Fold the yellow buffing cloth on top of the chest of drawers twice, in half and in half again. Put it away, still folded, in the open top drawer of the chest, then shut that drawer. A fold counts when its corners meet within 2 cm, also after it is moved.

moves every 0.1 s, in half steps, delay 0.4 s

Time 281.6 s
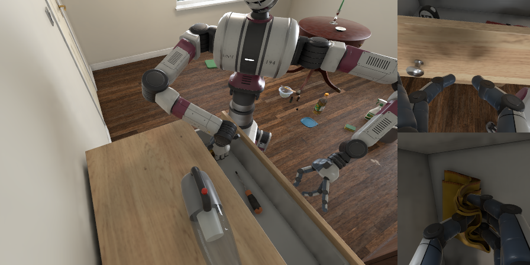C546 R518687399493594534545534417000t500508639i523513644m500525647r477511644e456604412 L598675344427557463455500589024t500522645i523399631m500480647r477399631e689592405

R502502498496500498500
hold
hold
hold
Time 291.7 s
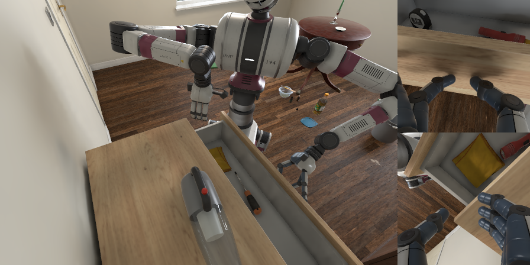C546 R499628408503600507461508408045t500468645i523530647m500530646r477531647e426568443 L581677351430555455446501584021t500519643i523399631m500480647r477399631e686606403

L445500472
L439500469t500508503
L435500467
L433500465t500509503
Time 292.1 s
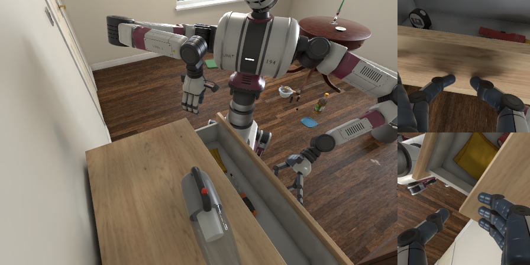C546 R495625411503600505453506412045t500468645i523530647m500530646r477531647e424567447 L575677349429555455446500584022t500519643i523399631m500480647r477399631e682608399

L431500465t500509504e448526458
L431500465t500509504
L433500467t500509503
L437502469t500510503
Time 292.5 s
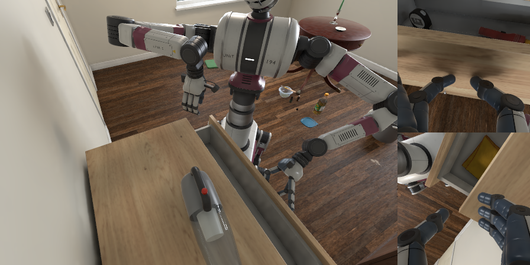C546 R495626410503600506453506412045t500468645i523530647m500530646r477531647e424567447 L565677344430555455446500584022t500519644i523399631m500480647r477399631e675612391

L441502474
L447502476t500510503
L453502478
L457500480t500511503
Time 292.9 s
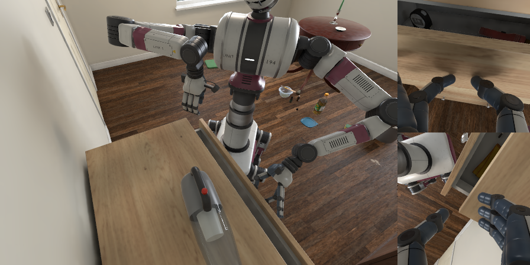C546 R495626410503600506453506412045t500468645i523530647m500530646r477531647e424567447 L552677336430555455446500584023t500520645i523399631m500480647r477399631e663616381

L461500482
L465502485
L469502487t500511502
L476502491t500511502
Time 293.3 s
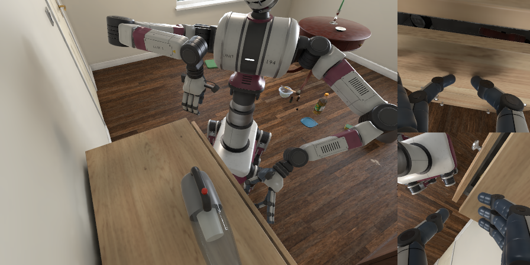C546 R495626410503600506453506412045t500468645i523530647m500530646r477531647e424567447 L544677333429555455446500584023t500520645i523399631m500480647r477399631e657617378

Lt500512502
hold
L490500500
hold
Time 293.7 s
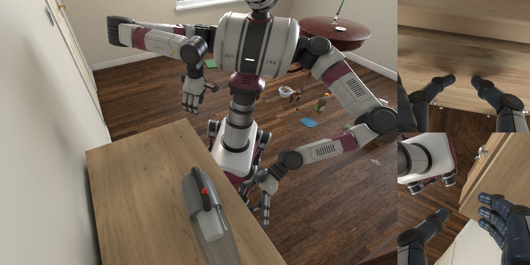C546 R495626410503600506453506412045t500468645i523530647m500530646r477531647e424567447 L538677330430555455446500584023t500521645i523399631m500480647r477399631e651618375

hold
hold
R496500500
Lt500509503
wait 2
L488500499t500508502
